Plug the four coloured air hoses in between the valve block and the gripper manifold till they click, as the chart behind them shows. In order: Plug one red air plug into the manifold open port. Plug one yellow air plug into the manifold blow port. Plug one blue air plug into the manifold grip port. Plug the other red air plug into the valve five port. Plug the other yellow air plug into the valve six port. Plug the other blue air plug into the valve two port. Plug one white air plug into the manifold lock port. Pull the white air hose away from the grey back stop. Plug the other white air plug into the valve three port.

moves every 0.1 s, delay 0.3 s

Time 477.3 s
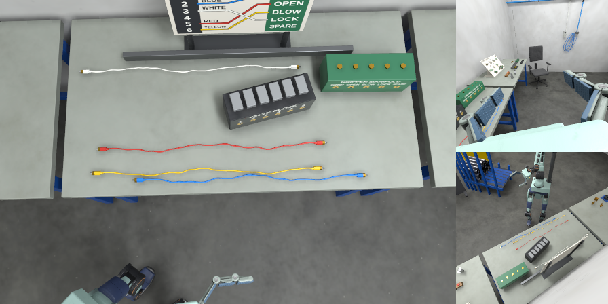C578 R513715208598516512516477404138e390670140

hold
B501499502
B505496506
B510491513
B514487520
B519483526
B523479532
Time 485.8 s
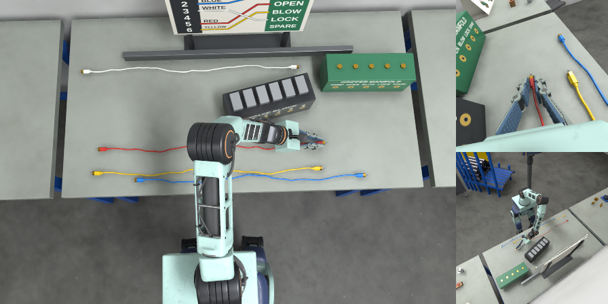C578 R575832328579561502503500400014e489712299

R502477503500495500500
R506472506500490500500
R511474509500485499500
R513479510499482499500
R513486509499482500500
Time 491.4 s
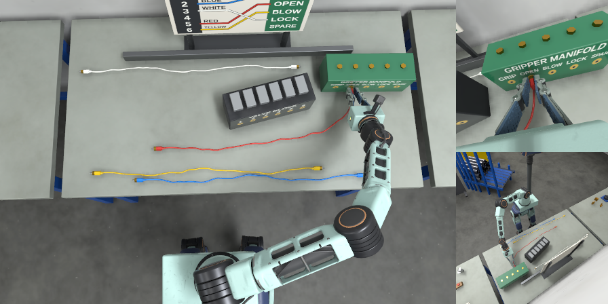C578 R605821370498562578600500503014e573727252

R498500501e502501497
R498500499e501500498
R498500498e500499500
Re500499500
R498500498
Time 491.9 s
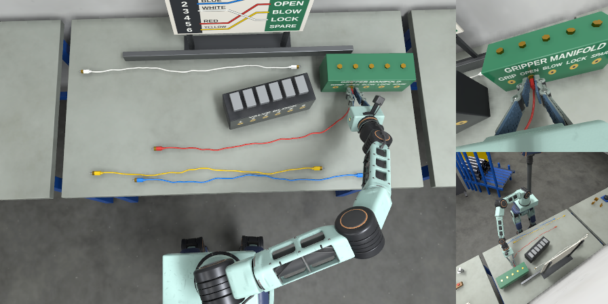C578 R605821370499561579600499502014e573727251

hold
hold
R500499500500500500500
hold
hold
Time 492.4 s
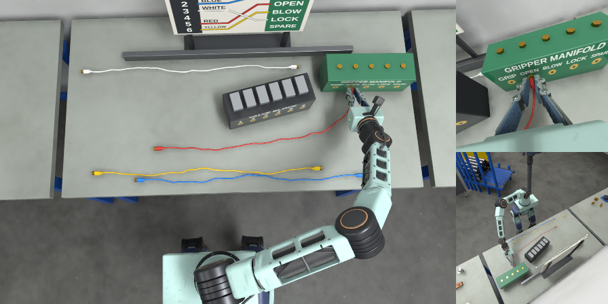C578 R605821370499561579600499502014e573727251

hold
R500500499500500500511
hold
hold
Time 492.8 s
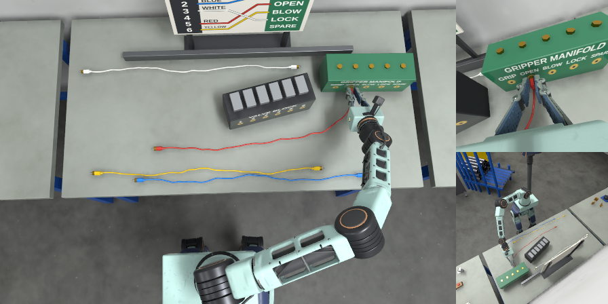C578 R605821370499561579600499502014e573727251

R500500500
R499497498
R499488491500499501500
R498479483500501501500
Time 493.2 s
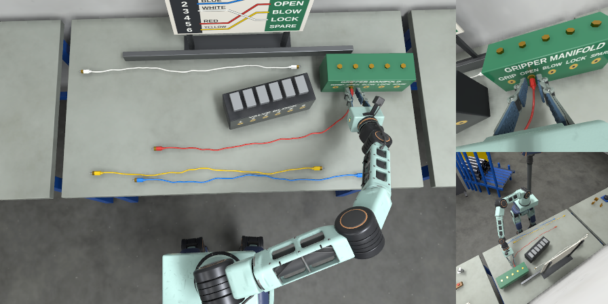C578 R605821369499561579600499502025e573727251

R496473475500506501500
R492476472499511501500
R489487473499515501500
R485499476499517501500
